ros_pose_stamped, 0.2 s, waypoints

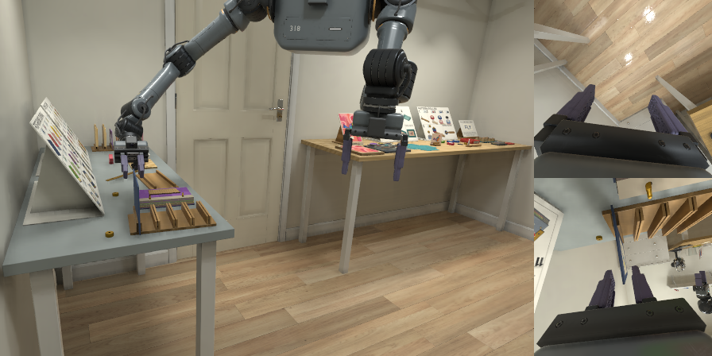R 517 -402 126, 68 60 -42, -66 75 -1, 32. L 565 234 227, 0 0 -100, 0 100 0, 94. Base. Camera 1318 237 397, -92 -28 -27, -31 95 6
right_pose: {position: {x: 0.5167, y: -0.4021, z: 0.1259}, orientation: {x: -0.302, y: 0.786, z: 0.185, w: 0.507}}
right_gripper: {position: 0.0320}
left_pose: {position: {x: 0.5653, y: 0.2343, z: 0.2271}, orientation: {x: 0.000, y: 1.000, z: 0.000, w: 0.000}}
left_gripper: {position: 0.0940}
base: {forward: 0.0000, left: 0.0000, turn_left: 0.000}

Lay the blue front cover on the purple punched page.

right_pose: {position: {x: 0.5190, y: -0.3998, z: 0.1230}, orientation: {x: -0.302, y: 0.787, z: 0.185, w: 0.506}}
left_pose: {position: {x: 0.5650, y: 0.2341, z: 0.2269}, orientation: {x: 0.000, y: 1.000, z: 0.000, w: 0.000}}
base: {forward: 0.0000, left: 0.0001, turn_left: 0.000}
